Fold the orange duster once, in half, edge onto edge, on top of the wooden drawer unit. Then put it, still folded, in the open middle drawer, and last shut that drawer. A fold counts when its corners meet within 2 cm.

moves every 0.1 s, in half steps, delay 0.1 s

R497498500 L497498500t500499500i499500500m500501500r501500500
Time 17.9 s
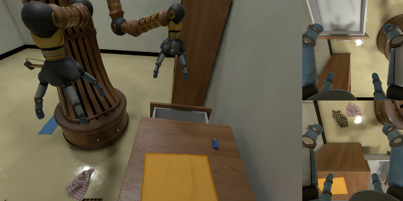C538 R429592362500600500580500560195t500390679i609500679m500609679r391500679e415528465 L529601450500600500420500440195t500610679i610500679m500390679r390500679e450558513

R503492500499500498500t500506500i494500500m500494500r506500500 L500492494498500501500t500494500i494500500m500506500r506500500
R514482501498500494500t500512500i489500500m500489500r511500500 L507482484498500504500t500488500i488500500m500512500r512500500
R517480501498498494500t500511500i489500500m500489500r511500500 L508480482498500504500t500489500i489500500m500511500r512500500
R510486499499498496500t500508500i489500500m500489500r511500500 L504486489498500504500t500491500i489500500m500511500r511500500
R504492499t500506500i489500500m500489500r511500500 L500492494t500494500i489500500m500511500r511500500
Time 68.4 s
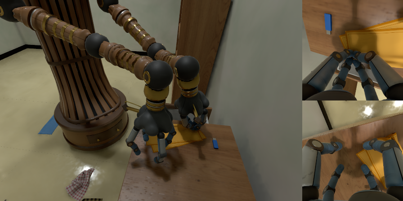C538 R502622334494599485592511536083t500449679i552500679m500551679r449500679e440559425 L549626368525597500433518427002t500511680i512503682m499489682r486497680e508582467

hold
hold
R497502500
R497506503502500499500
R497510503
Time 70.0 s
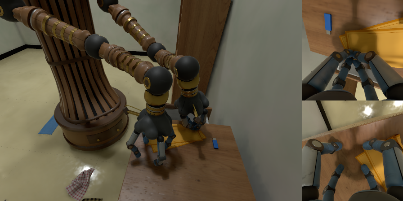C538 R503627335494599486593511536082t500449679i551499678m500550679r449500679e440560425 L549626368525597500433518427002t500511680i513503682m499489682r486497680e508582467

R504506499498488501500t500513500i489501500m500488500r513500500
R506506498498484501500t500513500i488501500m500488500r513500500
R506506498500480500500t500506500i489501500m500490500r506500500
R507504496499476498500t500504499i496500500m500496500r505500499
R506504495497474500500i500501500m501500500
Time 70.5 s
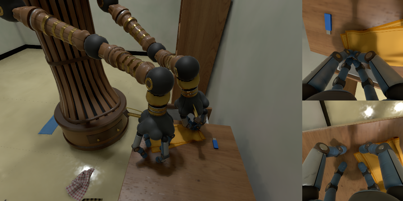C538 R505627335496599486587511549053t500464679i536500678m499536679r463500679e439560424 L549626368525597500433518427002t500511680i513503682m499489682r486497680e508582467

R507502496498472501500t500505498i497500498m500496498r508500497
R507502496500470500500t500509497i490500496m500490496r513500495
R507502496499470498500t500499500i501500501m500501501r500501500
R506500498499470498500t500502499i496500499m500496499r503500499
R504498499500474500500t500495502i504500503m500505503r493500503
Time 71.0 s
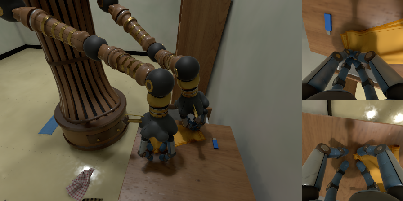C538 R508628334500599485568511572043t500468677i532500677m500531676r470500677e439561423 L549626368525597500433518427002t500511680i513503682m499489682r486497680e508582467

R503500497500482500500i504500503m500505503
R502498499499490498500t500497502m500506504
Ri504500503m500506503
Ri504499502
Ri504499502m500505502
